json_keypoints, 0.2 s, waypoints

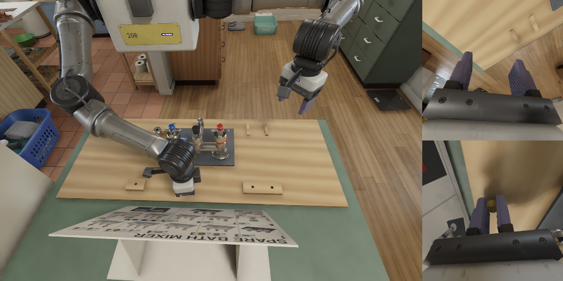R 532 139 884, 0 0 -100, -99 -16 0, 15. L 357 451 1083, 0 0 -100, -77 -64 0, 60. Base. Camera 816 253 1485, -62 -6 -78, -4 100 -5
{"right": {"points": [532.2, 138.5, 1004.5, 549.4, 141.7, 884.5, 515.1, 135.9, 884.5]}, "left": {"points": [356.6, 450.6, 1203.3, 326.0, 424.8, 1083.3, 387.7, 476.3, 1083.4]}, "base": [0.0, 0.0, 0.000]}

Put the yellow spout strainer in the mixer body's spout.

{"right": {"points": [532.6, 137.9, 1020.6, 547.4, 140.7, 900.6, 517.7, 135.8, 900.6]}, "left": {"points": [356.9, 450.4, 1203.4, 326.3, 424.6, 1083.3, 388.0, 476.1, 1083.4]}, "base": [-0.1, 0.0, 0.000]}
